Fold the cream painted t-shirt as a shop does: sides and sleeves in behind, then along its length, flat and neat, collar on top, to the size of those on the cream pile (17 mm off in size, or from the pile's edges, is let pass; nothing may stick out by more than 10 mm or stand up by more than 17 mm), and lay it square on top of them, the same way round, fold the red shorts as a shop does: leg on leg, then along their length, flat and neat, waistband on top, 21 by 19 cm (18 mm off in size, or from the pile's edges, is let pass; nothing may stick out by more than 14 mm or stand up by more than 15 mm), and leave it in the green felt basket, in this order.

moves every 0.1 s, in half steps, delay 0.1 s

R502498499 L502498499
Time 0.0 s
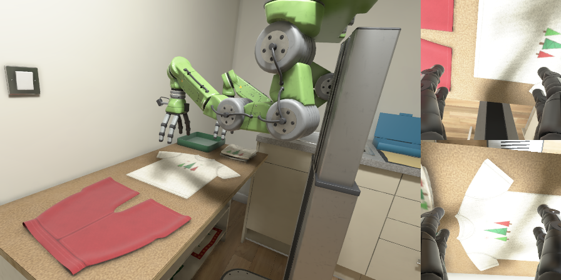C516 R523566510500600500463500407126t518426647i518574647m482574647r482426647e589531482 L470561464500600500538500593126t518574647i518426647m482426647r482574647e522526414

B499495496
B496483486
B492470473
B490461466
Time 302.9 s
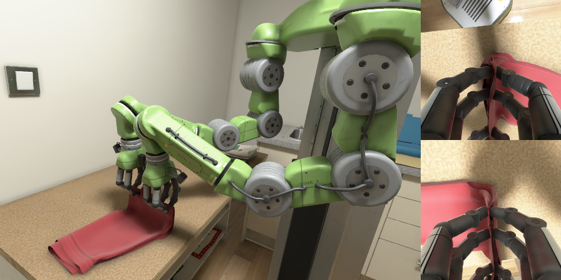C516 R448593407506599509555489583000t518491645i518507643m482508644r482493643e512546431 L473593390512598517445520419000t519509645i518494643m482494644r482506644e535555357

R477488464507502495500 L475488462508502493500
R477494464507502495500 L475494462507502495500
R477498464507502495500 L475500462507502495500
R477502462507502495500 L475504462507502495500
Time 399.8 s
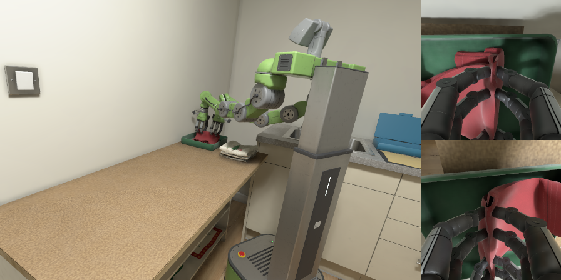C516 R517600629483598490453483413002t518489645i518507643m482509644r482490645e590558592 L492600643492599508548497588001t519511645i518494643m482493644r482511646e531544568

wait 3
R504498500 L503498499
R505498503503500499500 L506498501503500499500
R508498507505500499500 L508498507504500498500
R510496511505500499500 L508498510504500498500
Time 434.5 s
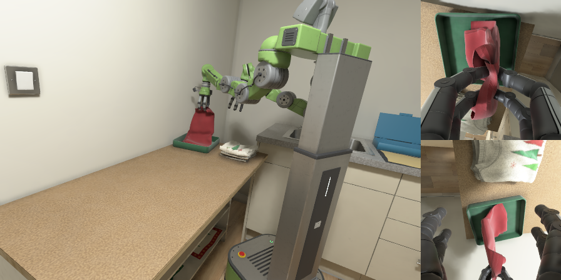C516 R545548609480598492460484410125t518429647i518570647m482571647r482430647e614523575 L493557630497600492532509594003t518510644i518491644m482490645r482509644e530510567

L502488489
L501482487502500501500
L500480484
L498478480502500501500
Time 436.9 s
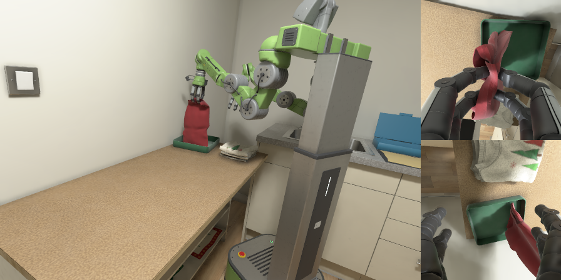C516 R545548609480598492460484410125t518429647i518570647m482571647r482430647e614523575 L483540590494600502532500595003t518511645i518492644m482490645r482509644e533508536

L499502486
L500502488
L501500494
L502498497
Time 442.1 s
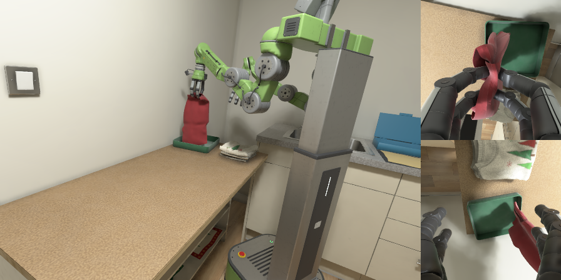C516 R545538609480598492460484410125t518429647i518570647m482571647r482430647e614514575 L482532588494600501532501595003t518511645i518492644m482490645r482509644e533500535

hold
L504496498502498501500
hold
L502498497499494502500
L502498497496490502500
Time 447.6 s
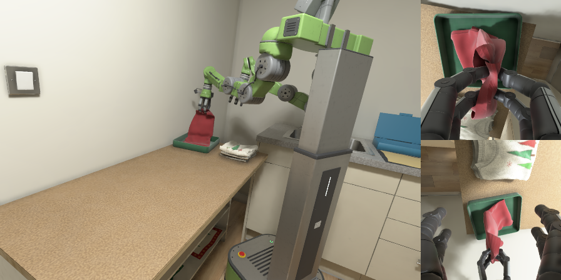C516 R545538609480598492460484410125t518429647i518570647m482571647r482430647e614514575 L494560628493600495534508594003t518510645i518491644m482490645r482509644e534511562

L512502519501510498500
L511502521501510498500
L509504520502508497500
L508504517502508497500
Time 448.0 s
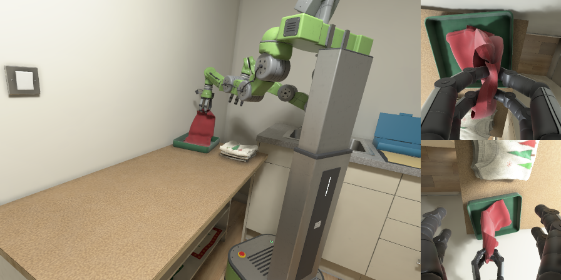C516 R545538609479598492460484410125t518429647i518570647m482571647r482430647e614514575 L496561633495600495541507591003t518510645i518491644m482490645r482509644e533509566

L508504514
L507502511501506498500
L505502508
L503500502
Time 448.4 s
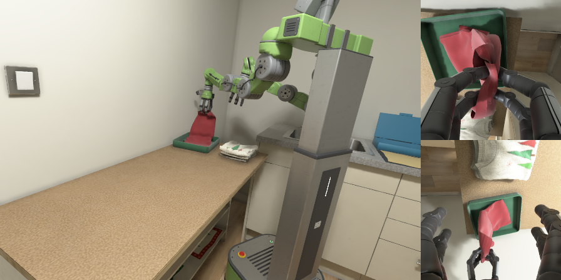C516 R545538609479598492460484410125t518429647i518570647m482571647r482430647e614514575 L497563636496600496544506590003t518510645i518491644m482490645r482509644e533507568

L503498499502502501500
hold
hold
hold
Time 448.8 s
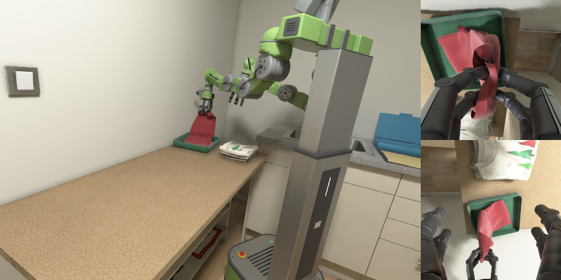C516 R545538609480598492460484410125t518429647i518570647m482571647r482430647e614514575 L497563636496600496545505589003t518511645i518491644m482490645r482508644e533508568

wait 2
L502496497
L501492494501498498500
L500488488
L498482485500498500500
L496476479498496499500
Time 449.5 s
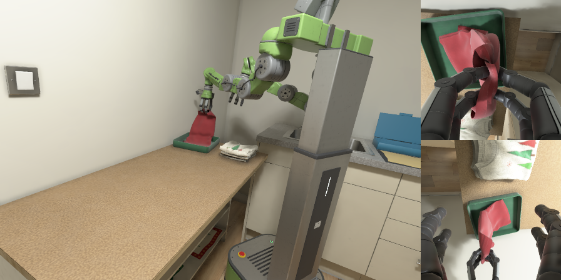C516 R545538609480598492460484410125t518429647i518570647m482571647r482430647e614514575 L497561635496600497544505590003t518511645i518492644m482490645r482508644e533508567

L496470476
L494466471500496500500
L495462466500494500500
L493458465500492500500
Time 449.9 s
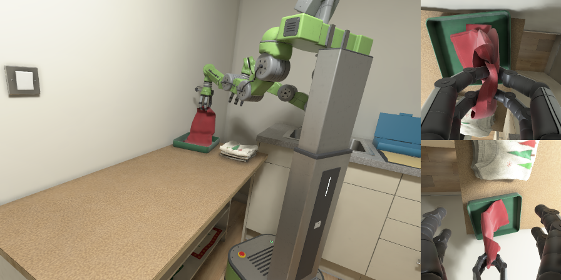C516 R545538609480598492460484410125t518429647i518570647m482571647r482430647e614514575 L495555629497600497541504591003t518511645i518492644m482490645r482509644e533506563

L491454464498492499500
L489454460497492501500
L490454459497492501500
L489454456498490499500
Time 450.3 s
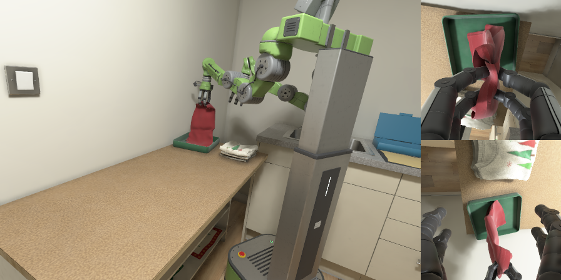C516 R545538609480598492460484410125t518429647i518570647m482571647r482430647e614514575 L493546622496600496535505594003t518511645i518492644m482490645r482509644e532502559

L488452458498490499500
L490454466498492499500e494474487
L495452478498492499500e492476498
Re498502503 L501450491497492501500e495464504
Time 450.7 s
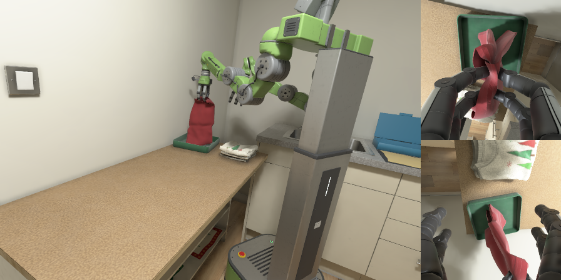C516 R545538609480598492460484410125t518429647i518570647m482571647r482430647e614514575 L491536615497600496529505596003t518511645i518492644m482490645r482508644e531497555

Re498504503 L505450503497494501500e497458512
L509452512497496501500
L508454517497496501500
L511456521497496501500
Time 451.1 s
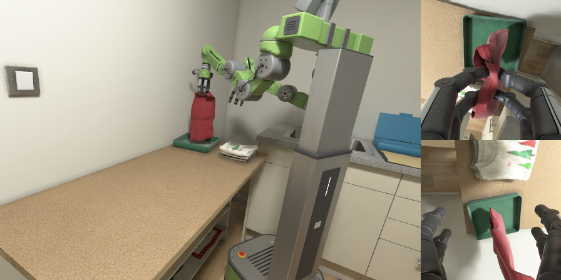C516 R545538609480598492460484410125t518429647i518570647m482571647r482430647e614514575 L491527618497600494525506597003t518511645i518492644m482490645r482508644e531488558

L511462521497496501500
L511470521
L510476518499498502500
L507482511
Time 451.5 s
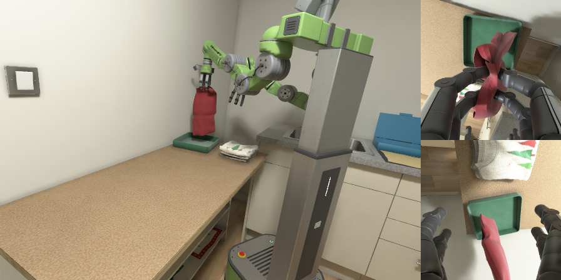C516 R545538609480598492460484410125t518429647i518570647m482571647r482430647e614514575 L493521622497600492524508597003t518511645i518492644m482490645r482508644e531482561

L506488506
hold
hold
L502496497
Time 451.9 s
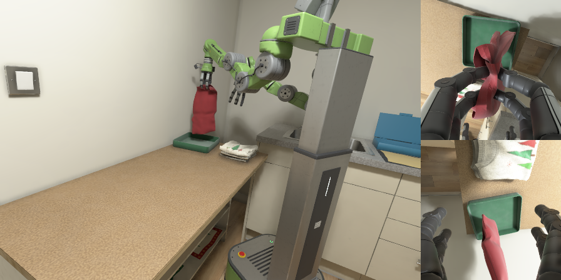C516 R545538609480598492460484410125t518429647i518570647m482571647r482430647e614514575 L493520623497600492523508597003t518511645i518492644m482490645r482508644e531480563

hold
hold
L504498498
hold
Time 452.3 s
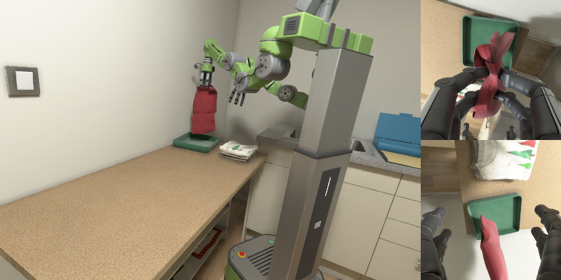C516 R545538609480598492460484410125t518429647i518570647m482571647r482430647e614514575 L493519623497600492523508597003t518511645i518492644m482490645r482508644e531480563

hold
hold
hold
hold
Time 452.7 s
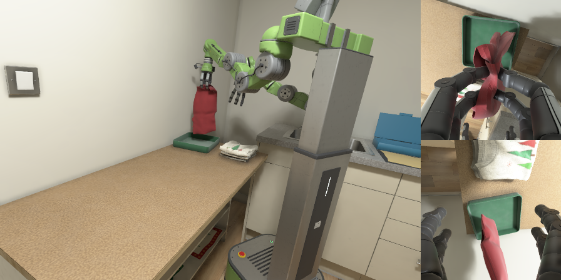C516 R545538609480598492460484410125t518429647i518570647m482571647r482430647e614514575 L493519623497600492523508597003t518511645i518492644m482490645r482508644e531480563

hold
hold
hold
hold
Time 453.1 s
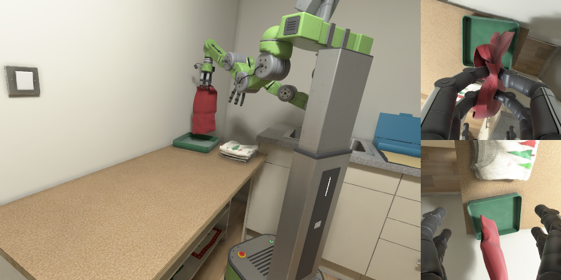C516 R545538609480598492460484410125t518429647i518570647m482571647r482430647e614514575 L493519623497600492523508597003t518511645i518492644m482490645r482508644e531480563

hold
hold
hold
hold
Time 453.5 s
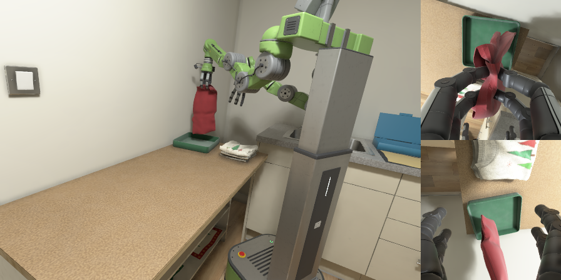C516 R545538609480598492460484410125t518429647i518570647m482571647r482430647e614514575 L493519623497600492523508597003t518511645i518492644m482490645r482508644e531480563

hold
hold
hold
hold
hold
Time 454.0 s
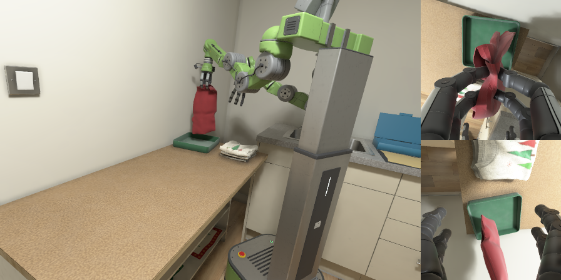C516 R545538609480598492460484410125t518429647i518570647m482571647r482430647e614514575 L493519623497600492523508597003t518511645i518492644m482490645r482508644e531480563

hold
hold
B496501506
B487502519
B476503535
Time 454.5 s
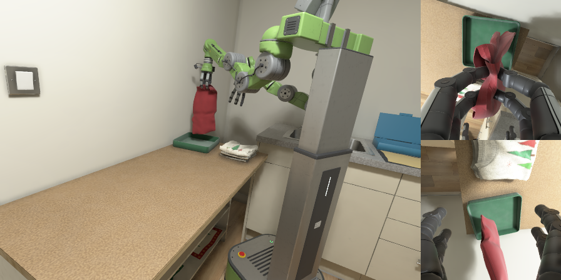C516 R545539608480597491461484409125t518429647i518570647m482571647r482430647e614514573 L492520622497600492522509597003t518511645i518492644m482490645r482508644e531480559

B467504548
B459505560
B453505569
B448505575
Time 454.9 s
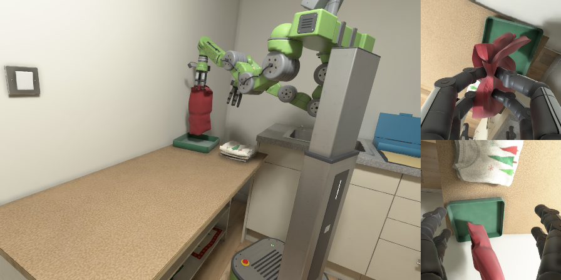C516 R537538582481597488475484405125t518429647i518570647m482571647r482430647e611514557 L483519589498600492508508599003t518511645i518492644m482490645r482508644e531480530

B447505577
B448505576
B451504572
B456504564
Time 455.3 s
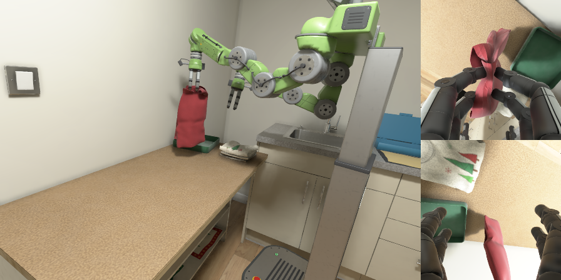C516 R533538543484598485496484401125t518429647i518570647m482571647r482430647e610514536 L479519538500600492486508599003t517511645i518492644m482490645r482508644e538480492

B463504554
B472503542
B482502527
B492501512
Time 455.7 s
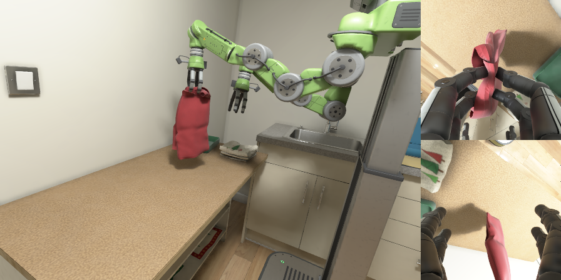C516 R536538518486598483510484402125t518429647i518570647m482571647r482430647e611514523 L483519505501600492472508596003t517511645i518492644m482490645r482508644e545480471

hold
hold
hold
hold
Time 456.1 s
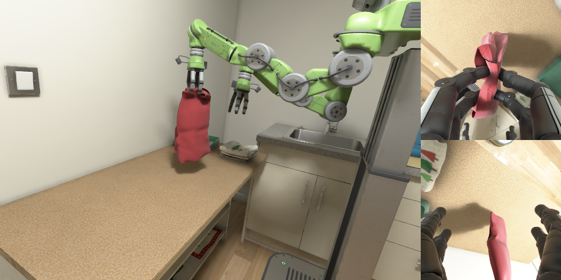C516 R535539517487598482511484402125t518429647i518570647m482571647r482430647e611514523 L483520504501600491471508595003t517511645i518492644m482490645r482508644e546480470

hold
hold
hold
hold
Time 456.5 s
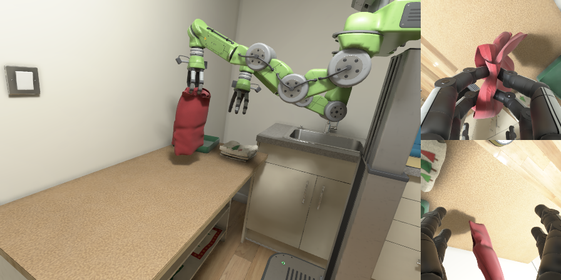C516 R536538516486598482511484402125t518429647i518570647m482571647r482430647e612514523 L483519503501600492471508595003t517511645i518492644m482490645r482508644e546480470

hold
hold
hold
hold
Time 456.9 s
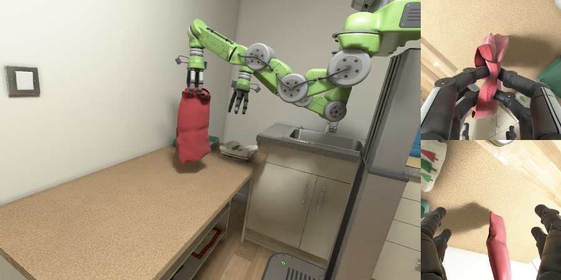C516 R535538517487598482511484402125t518429647i518570647m482571647r482430647e612514523 L483520503501600491471508595003t517511645i518492644m482490645r482508644e546480470

hold
hold
hold
hold
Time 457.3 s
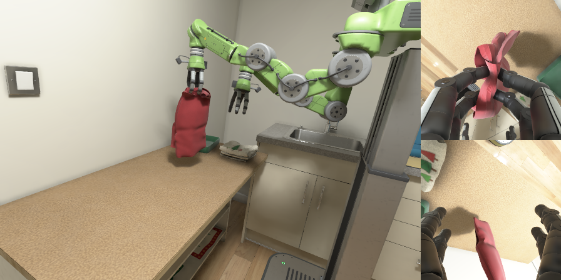C516 R536538517487598482511484402125t518429647i518570647m482571647r482430647e612514523 L483519503501600492471508595003t517511645i518492644m482490645r482508644e546480470

hold
hold
hold
hold
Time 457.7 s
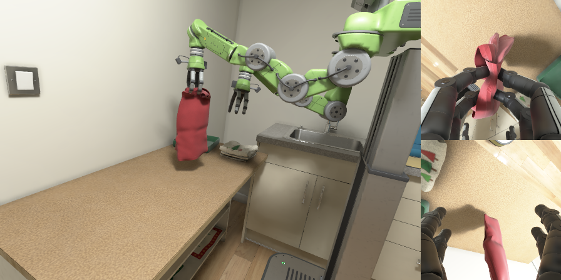C516 R535538517487598482511484402125t518429647i518570647m482571647r482430647e612514523 L483519503501600492471508595003t517511645i518492644m482490645r482508644e546480470

hold
hold
hold
hold
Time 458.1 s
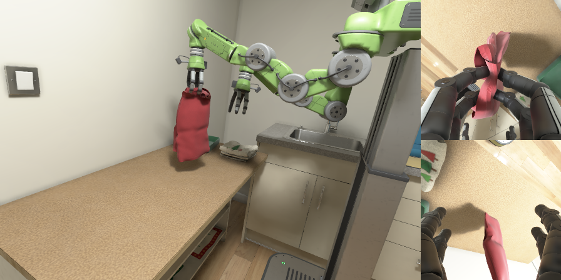C516 R535538517487598482511484402125t518429647i518570647m482571647r482430647e612514523 L483519503501600492471508595003t517511645i518492644m482490645r482508644e546480470

hold
hold
hold
hold
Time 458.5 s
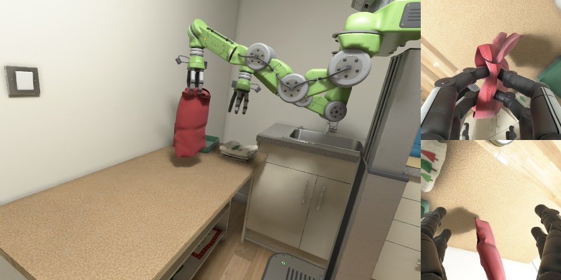C516 R535538517487598482511484402125t518429647i518570647m482571647r482430647e612514523 L483519503501600492471508595003t517511645i518492644m482490645r482508644e546480470

hold
hold
hold
hold
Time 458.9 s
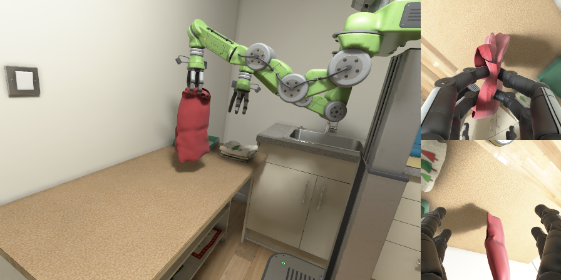C516 R535538517487598482511484402125t518429647i518570647m482571647r482430647e612514523 L483519503501600492471508595003t517511645i518492644m482490645r482508644e546480470

hold
hold
hold
hold
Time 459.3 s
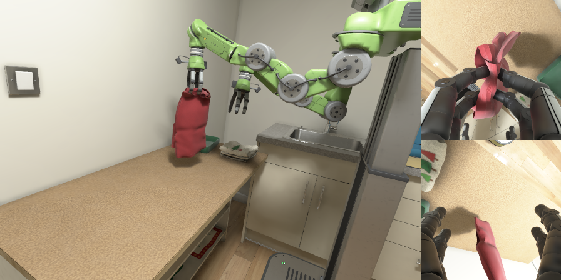C516 R535538517487598482511484402125t518429647i518570647m482571647r482430647e612514523 L483519503501600492471508595003t517511645i518492644m482490645r482508644e546480470

hold
hold
hold
hold
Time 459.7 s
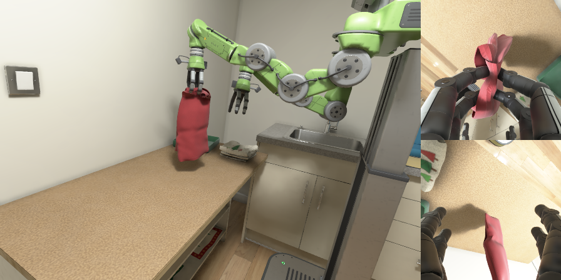C516 R535538517487598482511484402125t518429647i518570647m482571647r482430647e612514523 L483519503501600492471508595003t517511645i518492644m482490645r482508644e546480470

hold
hold
hold
hold
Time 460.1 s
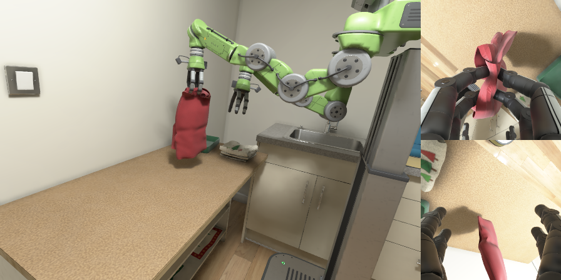C516 R535538517487598482511484402125t518429647i518570647m482571647r482430647e612514523 L483519503501600492471508595003t517511645i518492644m482490645r482508644e546480470

hold
hold
hold
hold
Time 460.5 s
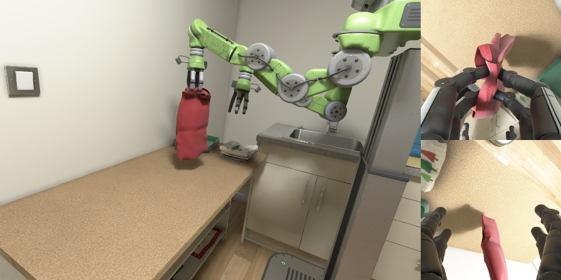C516 R535538517487598482511484402125t518429647i518570647m482571647r482430647e612514523 L483519503501600492471508595003t517511645i518492644m482490645r482508644e546480470

hold
hold
hold
hold
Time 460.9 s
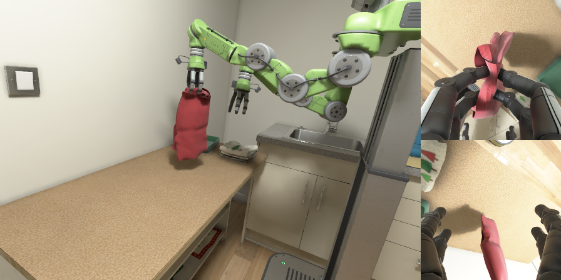C516 R535538517487598482511484402125t518429647i518570647m482571647r482430647e612514523 L483519503501600492471508595003t517511645i518492644m482490645r482508644e546480470

hold
hold
hold
hold
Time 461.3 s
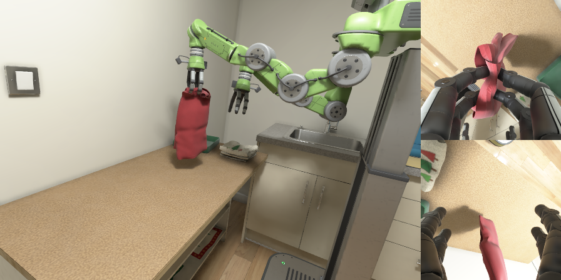C516 R535538517487598482511484402125t518429647i518570647m482571647r482430647e612514523 L483519503501600492471508595003t517511645i518492644m482490645r482508644e546480470

hold
hold
hold
hold
